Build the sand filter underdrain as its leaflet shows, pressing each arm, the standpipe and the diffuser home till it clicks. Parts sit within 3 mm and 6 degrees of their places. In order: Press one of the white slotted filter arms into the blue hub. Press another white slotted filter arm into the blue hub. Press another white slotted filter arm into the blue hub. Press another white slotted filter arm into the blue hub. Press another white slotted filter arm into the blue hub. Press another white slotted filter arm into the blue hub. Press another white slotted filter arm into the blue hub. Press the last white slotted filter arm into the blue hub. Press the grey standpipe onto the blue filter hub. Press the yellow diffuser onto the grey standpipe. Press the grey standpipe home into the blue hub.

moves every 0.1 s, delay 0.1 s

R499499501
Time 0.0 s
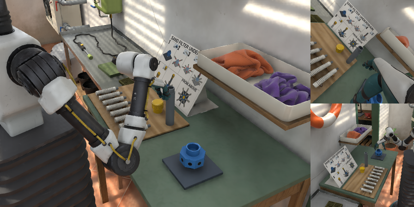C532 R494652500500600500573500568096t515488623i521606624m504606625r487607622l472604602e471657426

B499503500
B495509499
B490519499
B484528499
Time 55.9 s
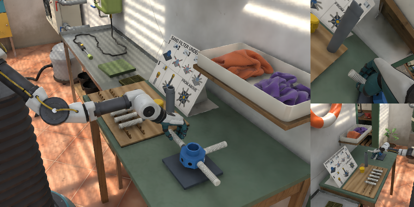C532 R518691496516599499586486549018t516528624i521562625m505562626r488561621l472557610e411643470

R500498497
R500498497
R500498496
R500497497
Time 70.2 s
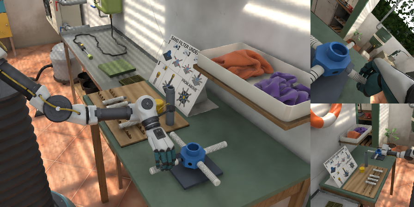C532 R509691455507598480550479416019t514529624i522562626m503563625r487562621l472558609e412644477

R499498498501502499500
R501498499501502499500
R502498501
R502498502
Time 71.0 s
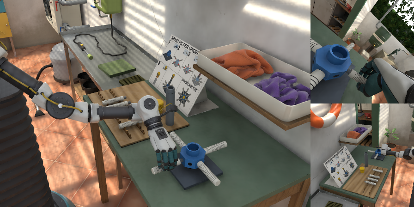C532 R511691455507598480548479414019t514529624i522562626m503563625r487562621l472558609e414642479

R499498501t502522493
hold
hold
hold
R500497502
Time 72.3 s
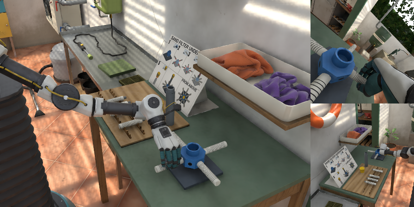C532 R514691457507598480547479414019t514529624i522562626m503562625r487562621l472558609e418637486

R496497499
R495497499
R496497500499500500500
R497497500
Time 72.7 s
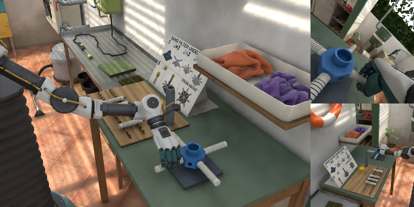C532 R513691457507598480548479414019t515529624i522562626m503563625r487562621l472558609e417639484

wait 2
Rt501517495i499490497m501497499r500497498
Rt500506499i500497499m500499500r500499500
Rt500499500i500501500m500501500r500501500l500501500
Rt500497500i500503500m499503500r500503500l500504500
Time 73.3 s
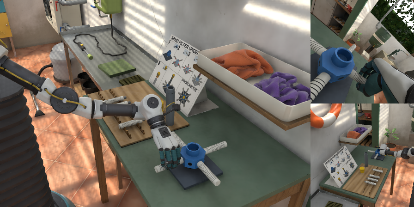C532 R513691457507598480548479415020t515528624i522563626m504563625r487562621l472558609e417639484

Rt500495500i500505500m500505500r500505500l500506500
Rt499492500i500511499m500509500r500510500l500510501
R498498500t500495500i499508499m501507500l500510500
Ri499504500l500510500
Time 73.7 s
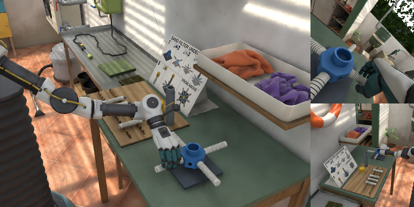C532 R513691456507598480547479415034t515522624i522571626m503570625r487570621l472567610e417639484

hold
Ri500499500
R497495501
R496483503t500501500
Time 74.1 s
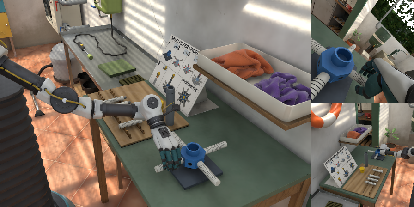C532 R513691456507598480547479415037t515521624i521572626m504573625r487573621l472574609e417639484

R494471508
R486468524501500500500
R476475542
R470483554502501500500
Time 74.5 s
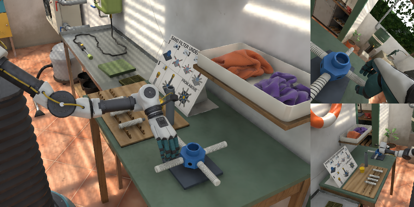C532 R510681463507598480547479414036t515522624i521572625m504573625r487573621l472575609e414641481

R469489556
R469493556
R467496555501500501500
R466496556
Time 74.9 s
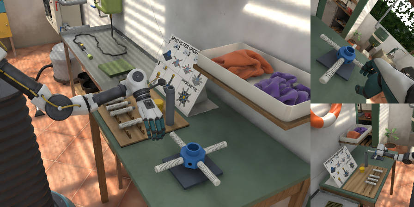C532 R498677485508598482547480414036t515522624i521572625m504573625r487573621l472575609e408649488

R467496556501500501500
R468496557502500500500
R468498557
R467500557501501501500
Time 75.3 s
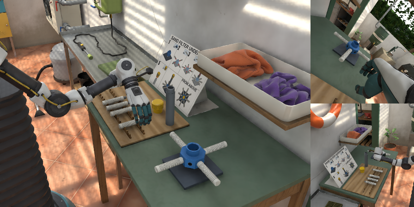C532 R485677508508598484547482413036t515522624i521572625m504573625r487573621l472575609e401654502

R467501558501501501500
R467502558
R466504557501500500500
R467506555502500500500
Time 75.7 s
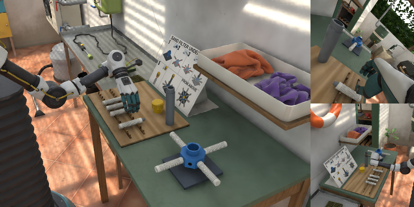C532 R473678532507599484546483413036t515522624i521572625m504573625r487573621l472575609e392654519

R467509555
R470511550
R475513542501500500500
R484516526502501500500
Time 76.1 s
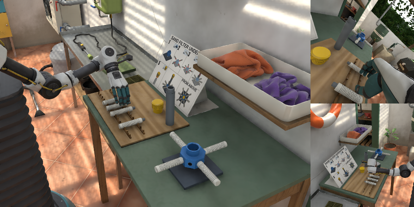C532 R461682554507599486546484413036t515522624i521572625m504573625r487573621l472575609e383651533

R493517511
R498512502
R499505500
hold
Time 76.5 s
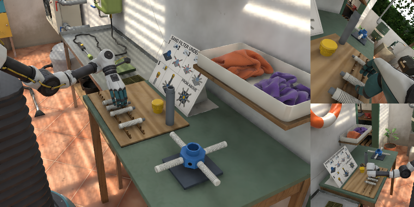C532 R458688558507599487545486412036t515522624i521572625m504573625r487573621l472575609e381650537

hold
hold
R501509499
R503519497
R503521496
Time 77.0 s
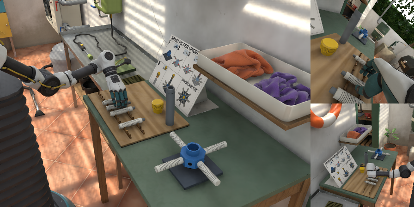C532 R459691558506599487545486412036t515522624i521572625m504573625r487573621l472575609e381650537

R502516497
R500511499
R499508499
hold
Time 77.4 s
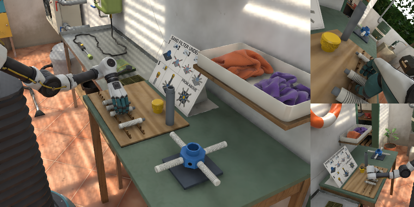C532 R460698557507599487545486412036t515522624i521572625m504573625r487573621l472575609e382650536

R499500500
hold
Rt500505500i500495500m500495500r500495500l500495500
hold
Ri500495500m500495500l500495500
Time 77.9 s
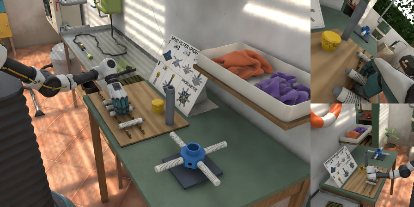C532 R460699557507599487545486412032t515524624i521570625m504570625r487571621l472572609e382650535

Rt500504500i500495500m500495500r500495500l500495500
Rt500504500i500495500m500495500l500495500
Ri500495500m500495500r500495500l500495500
Rt500499500i500497500m500495500r500495500l500495500
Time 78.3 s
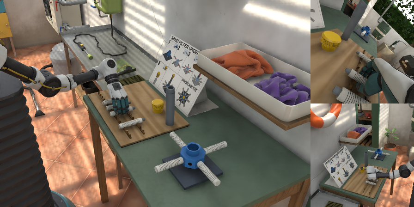C532 R460699557507599487545486412022t515528624i521564626m504565626r487565621l472566609e382650536

Rt500507498i500496499m500498499r500494500l500496500
Rt501517495i500492497m500497498r500498500
Rt502524492i499489496m500495497r500497499
R498496500r501496499
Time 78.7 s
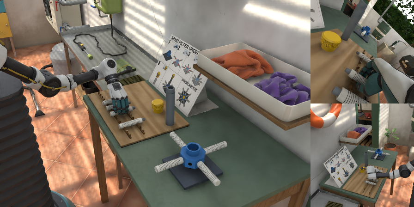C532 R460699557507599487545486412019t515529624i521563625m504563625r487563622l472561609e382650535

R499492500m500493498l501499500
R499487500i500488496r501495498
R499481501
R498476500
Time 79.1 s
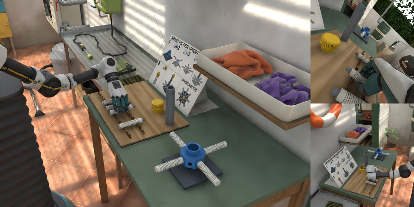C532 R460696557507599487545486412018t517530624i521563625m504563625r488562622l473560609e382650535

R499474500t500522493m500495498r500498499
R499479499
hold
hold
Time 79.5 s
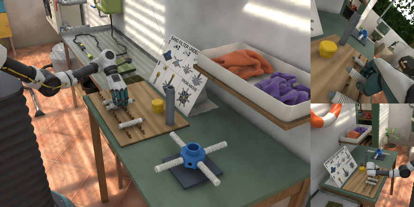C532 R460687557507599488545486412018t517530624i521563625m504563625r487562621l473560609e382650536

hold
hold
R501489494500493500500
R505479485501486500500t499521492
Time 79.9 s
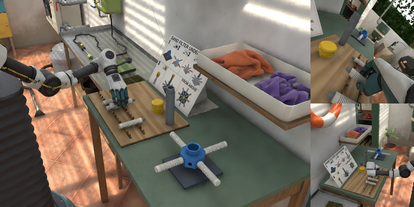C532 R460687557507599487546486412018t517530624i521563625m504563625r487562621l473560609e382650536

R509475473501480500500
R512477464501477500500
R515481457501474500500
R517485456501473500500
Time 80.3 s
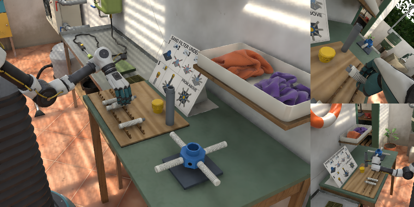C532 R464679545509599492569488429018t516530624i521563625m504563625r487562621l473560609e379657527

R516493462501474499500
R512500471500477499500
R505502484500485500500
Rt498521493m501494497
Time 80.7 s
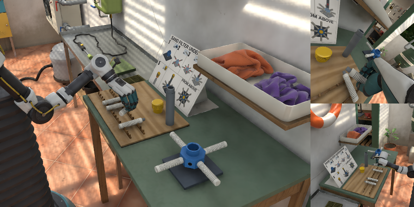C532 R471677531512599496589488456018t516530624i521563625m503563625r487562621l473560609e380665507

hold
R499498502
hold
B501497500
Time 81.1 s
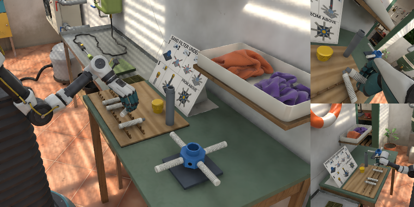C532 R471677531511599497590488458018t515530624i521563625m504563625r487562621l473560609e380665504

B503490500
B506479500
B509468500
B512458500
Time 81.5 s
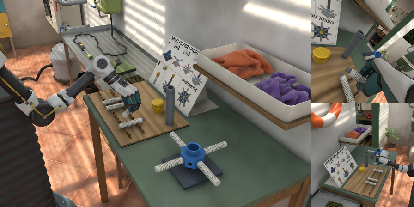C532 R475677528512599496590488458018t515530624i521563625m504563625r487562621l473560609e384665502

B514449500
B516443501
B517440501
B517438500
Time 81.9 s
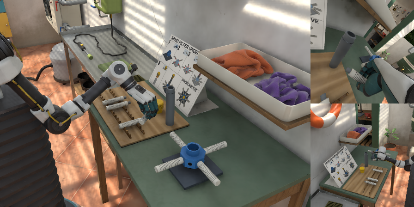C532 R494677516511599497590488458018t515530624i521563625m504563625r487562621l473560609e402665491

B517438500
B516442500
B515447501
B513454501
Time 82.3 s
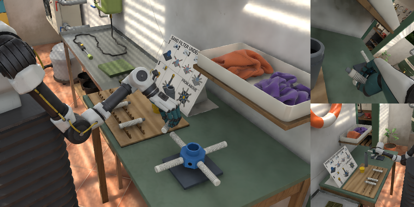C532 R514677503511599497590488458018t515530624i521563625m504563625r487562621l473560609e424665477

B510463500
B507474500
B504485500
hold
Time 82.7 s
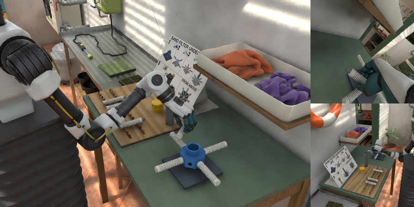C532 R528677494511599497590489458018t515530624i521563625m504563625r487562621l473560609e437665468

hold
hold
hold
hold
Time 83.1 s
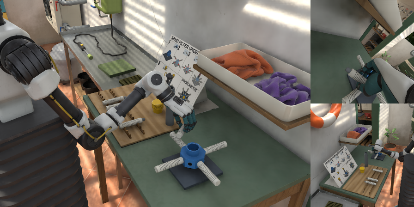C532 R528677494512599497590488458018t515530624i521563625m504563625r487562621l473560609e438665467

hold
hold
hold
hold
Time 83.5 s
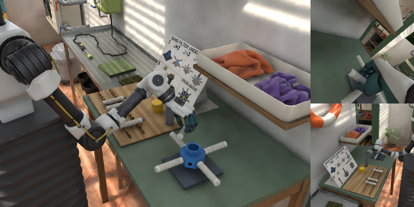C532 R529677493511599497590488458018t515530624i521563625m504563625r487562621l473560609e439665467

R502490497500491500500
R507483492500482500500
R513480485500475501500
R516483482499473501500
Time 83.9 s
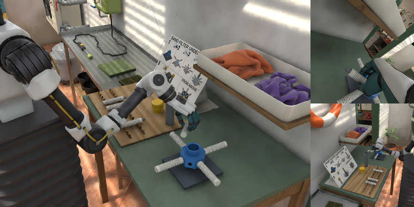C532 R531673492512599498596488473018t515530624i521563625m504563625r487562621l473560609e441665462

R519486481499473501500
R520491481499474500500
R520494480500474500500
R519497480500474501500
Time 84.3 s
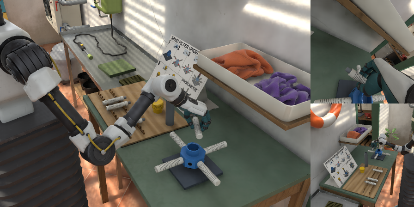C532 R539670484510599501599490510018t515530624i521563625m504563625r487562621l473560609e451660441

R519499479500474501500
R520503479500474501500t500521493m500495498
R520506479500475500500
R519507479500476500500
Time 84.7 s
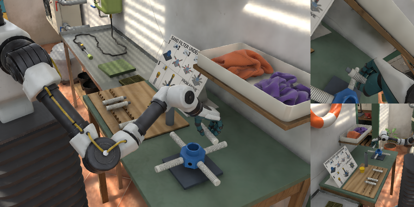C532 R547671475508600503589492546018t515530624i521563625m504563625r487562621l473560609e459646417

R517508481500479500500
R515508483500481500500
R513509485500483500500
R512509486500483499500
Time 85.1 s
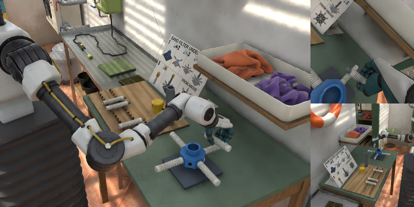C532 R554674468506600505571492570018t515530624i521563625m504563625r487562621l473560609e463636410

R511510487499484499500
R510511488499484499500
R508513490499484500500
R508514490500484500500
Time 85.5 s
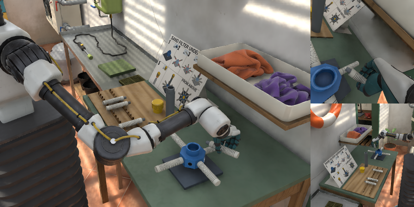C532 R559679462506600506554492584018t515530624i521563625m504563625r487562621l473560609e467634414

R507515492500484500500
R505515492499484499500
R502514495499485499500
R499512497499487499500
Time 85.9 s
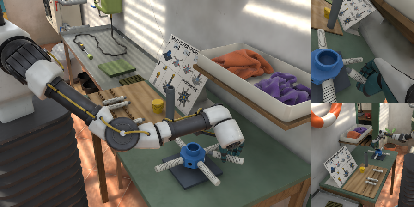C532 R562686459504600507536492593018t515530624i521563625m504563625r487562621l473560609e474633424

R496511500499491500500
R494510501499494500500
R494505501
hold
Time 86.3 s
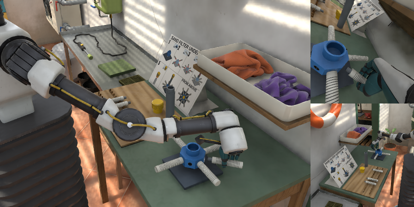C532 R561692459504600507522493597018t515530624i521563625m504563625r487562621l473560609e478630433

hold
hold
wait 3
R497497500
hold
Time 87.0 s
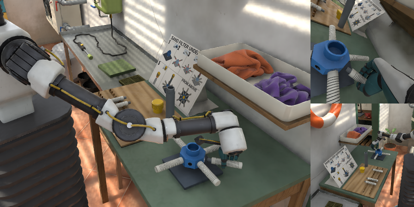C532 R561692459504600506522493597018t515530624i521563625m504563625r487562621l473560609e478631433

hold
R497497500
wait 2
R495497499500502499500t501521493r501496498
R492496500500504499500
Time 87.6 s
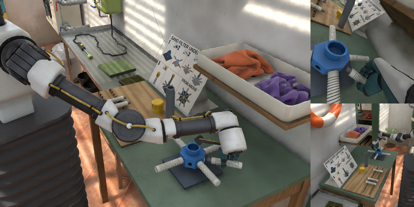C532 R561692459504600506522493597018t515530624i521563625m504563625r487562621l473560609e478631433

R490496501
R492496502
R494497502r500498499
R494498502
